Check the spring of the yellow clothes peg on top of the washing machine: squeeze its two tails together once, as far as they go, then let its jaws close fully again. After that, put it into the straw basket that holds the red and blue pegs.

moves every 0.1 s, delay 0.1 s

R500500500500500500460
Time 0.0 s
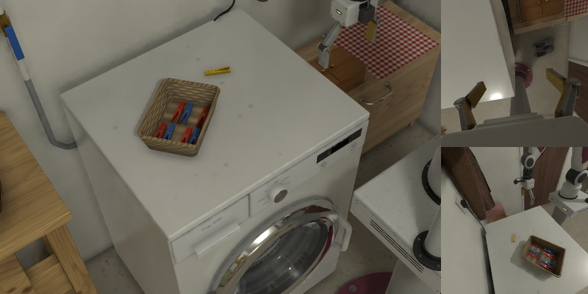C551 R566752527500600500581500558144

R495500501501497501460
R487500503502493502460
R471500506504486504500
R453500509506479506500
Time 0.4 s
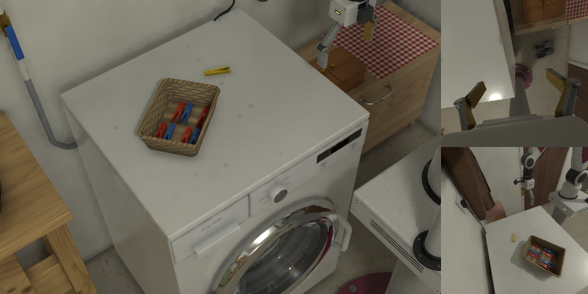C551 R562752528498600502578500563134

R437501512508473507460
R426502514508470509460
R421502515508469510460
R419503515507469511460
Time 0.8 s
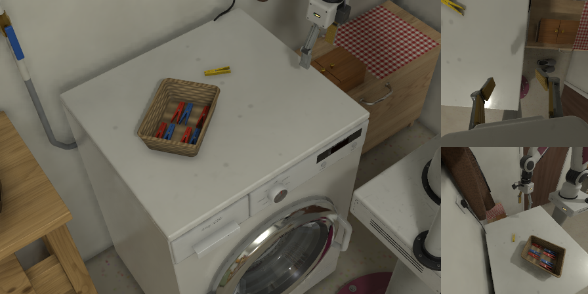C551 R542753532489599507556500583089

R418505516506469512472
R417507515505469513500
R417511515504469513500
R418514515503469513500
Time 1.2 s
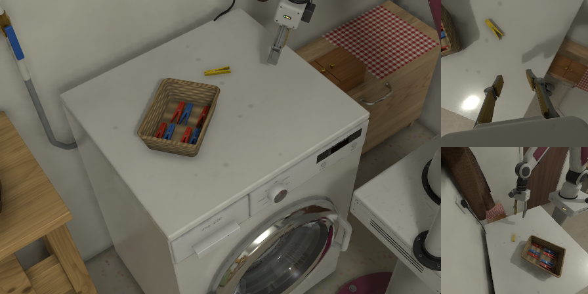C551 R516755536475597506525500597061

R425518513502469514500
R436521512501469514500
R452521508501473513500
R468518506500478511500
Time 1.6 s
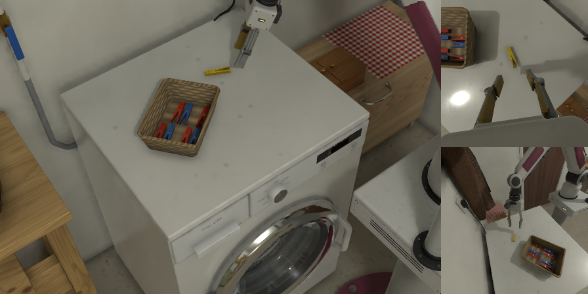C551 R494761539461592496490500599061

R481512504500486508500
hold
hold
R499501500500499501500
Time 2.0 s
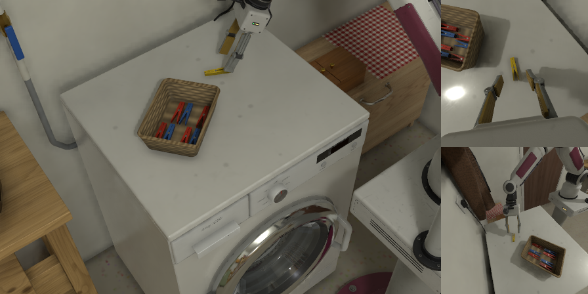C551 R490764540457590492481500598061

hold
hold
R502506501500500500476
R503512502
R503517503
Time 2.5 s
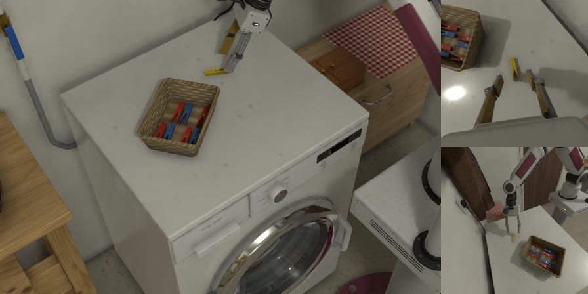C551 R491764540457590491480500598061

R502519502
R501515501
R501511500
hold
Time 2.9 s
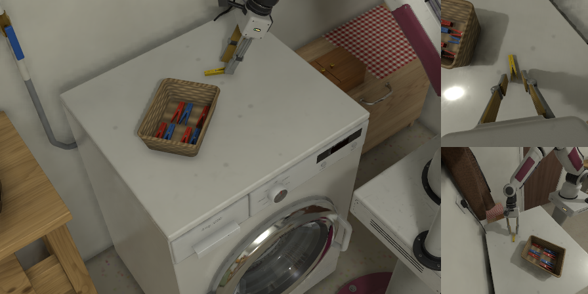C551 R491770540457590491480500598037

hold
R500502500
R500501500
hold
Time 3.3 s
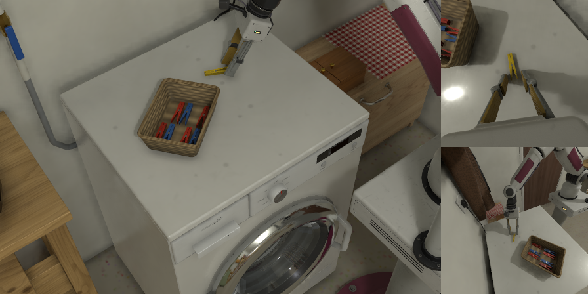C551 R491771540457590491480500598037

hold
R500500500500499500470
hold
hold
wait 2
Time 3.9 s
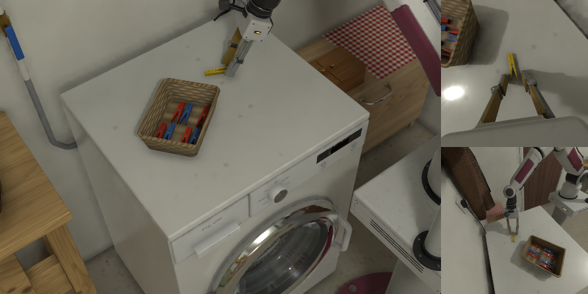C551 R491771540457590491480500598023

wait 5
R500500500500500500528
hold
hold
hold
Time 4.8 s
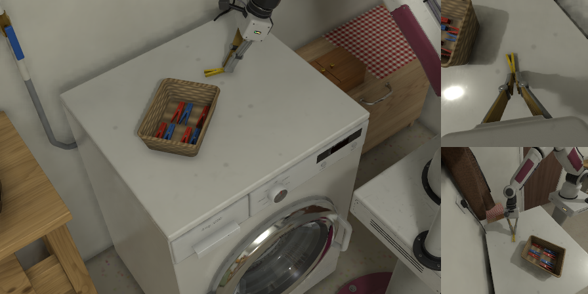C551 R491771540457590491479500598015

hold
hold
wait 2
R493498499
R485497497
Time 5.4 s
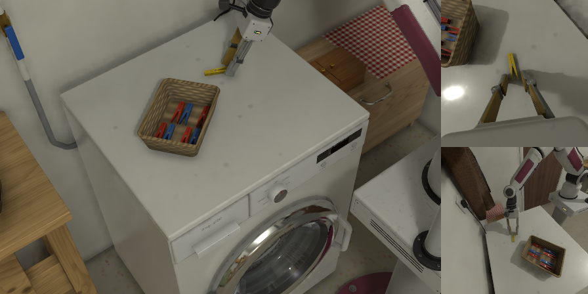C551 R491771540457590491480500598035

R475498495500499500500
R470500494
R472501495
R478503496
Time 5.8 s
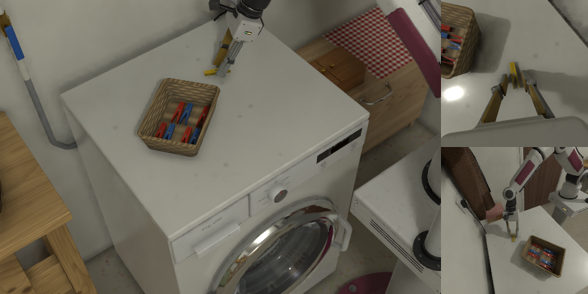C551 R483770539457590491479500598035

hold
R493501499500500500500
hold
hold
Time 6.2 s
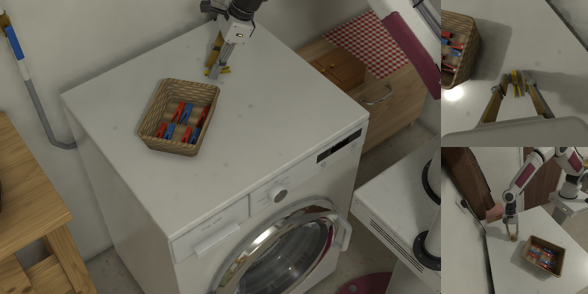C551 R480771538457590491479500598035

R500500500
hold
R500500500500500500465
hold
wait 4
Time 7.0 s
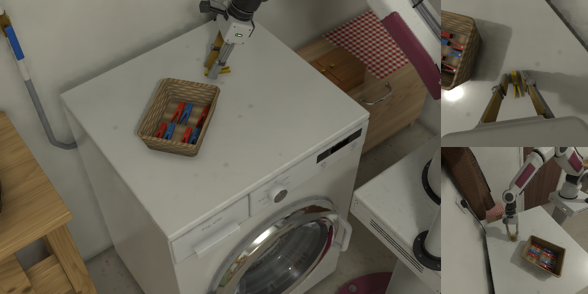C551 R480771538457590491479500598015

hold
hold
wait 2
R500493499500502500500
R499485498500504500500
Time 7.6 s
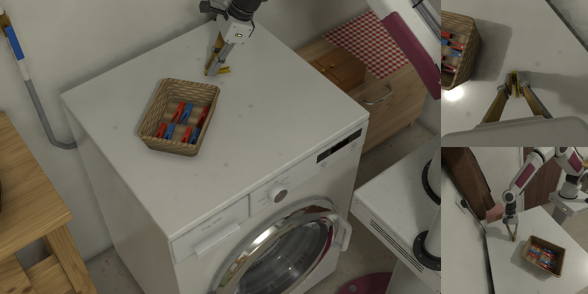C551 R480771538457590491479500598013

R497471492500507500500
R494460485500510500500
R487452470500512500500
R481452455500512499500
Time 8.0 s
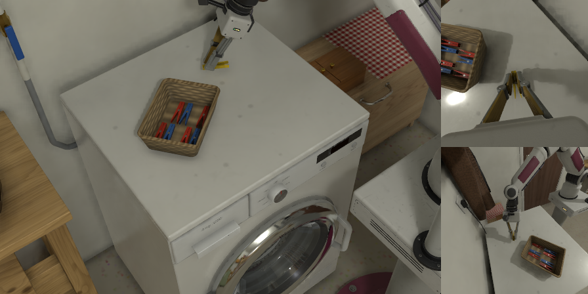C551 R478760534456590495488500599013

R475459441500512499500
R471469433500513500500
R469482428499513500500
R469493427499513500500
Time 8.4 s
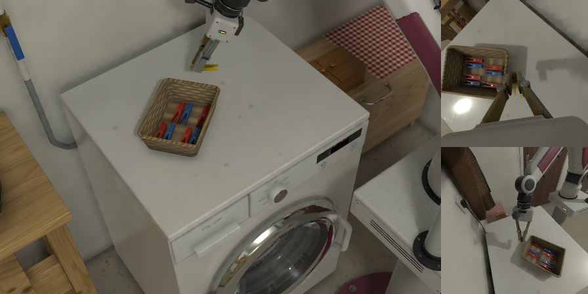C551 R470749515457590501502500600013

R471502431499512500500
R474508439500512501500
R480509454500510501500
R486509468500508501500
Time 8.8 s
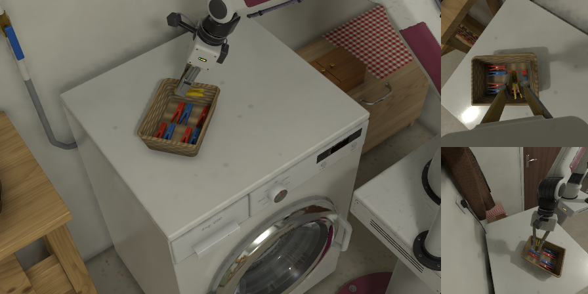C551 R463751495457590507515500599013

R492506482
hold
hold
hold
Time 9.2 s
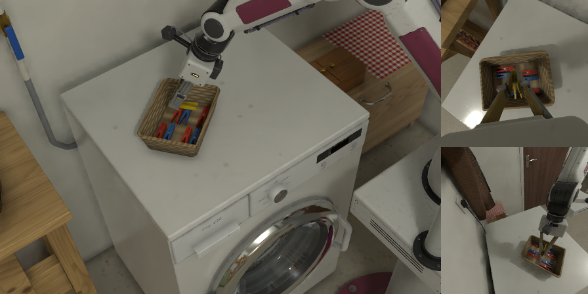C551 R461752491457590508519500598013

hold
R496512499
R493524498
R492536497500501500500
R493539498
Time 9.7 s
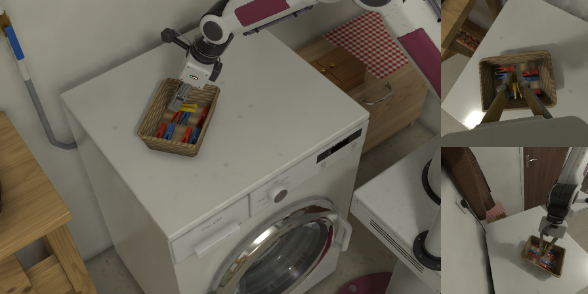C551 R459756490457590508519500598013

R496534498
R498525499
R499514499
hold
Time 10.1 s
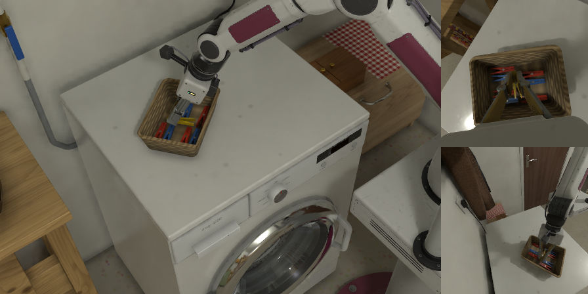C551 R458766490457590508520500598013

hold
hold
hold
R501500500500500499514
hold
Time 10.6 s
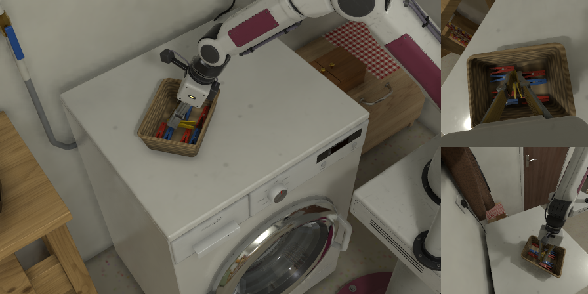C551 R458767490457590509520500598013

hold
hold
hold
hold
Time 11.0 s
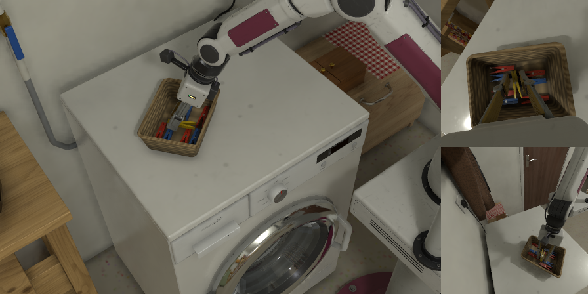C551 R458767490458590509520500598027

R500498500
R500493500
R501485500
R503475500
R507464498500500500540
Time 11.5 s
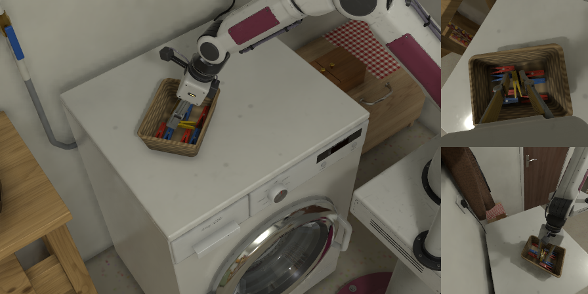C551 R459764490458590509520500598027

R511455497500500500540
R517450494500500500540
R524450491500500500540
R531455488500500500540
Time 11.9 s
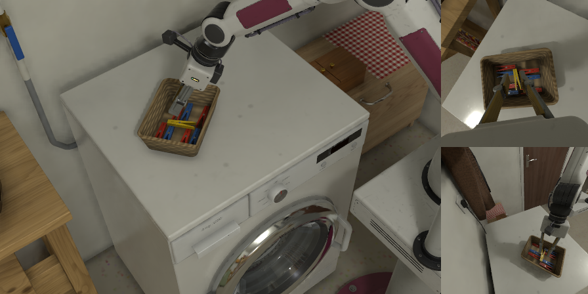C551 R463749488457590509520500598035

R536463487500500500536
R534474487
R528484490
R519491493
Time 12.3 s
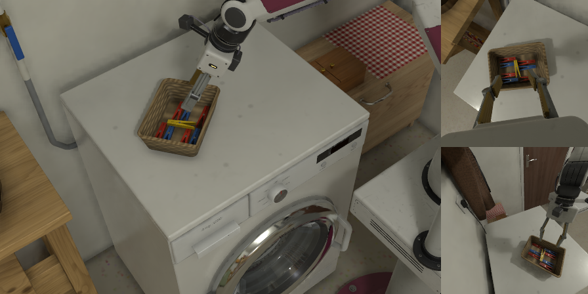C551 R473740485457590509520500598070

hold
hold
hold
hold
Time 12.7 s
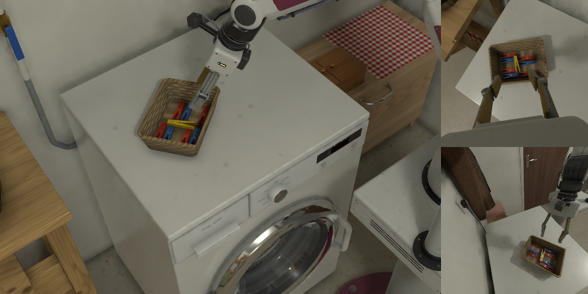C551 R476738484457590509520500598070

hold
hold
hold
hold
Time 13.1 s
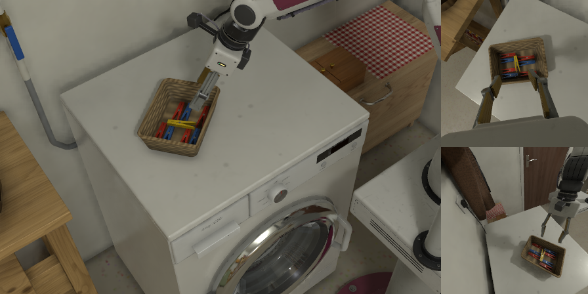C551 R476738484457590509520500598070

hold
hold
hold
hold
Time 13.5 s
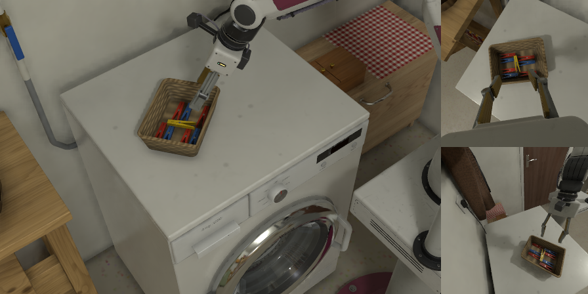C551 R476738484457590509520500598070

done
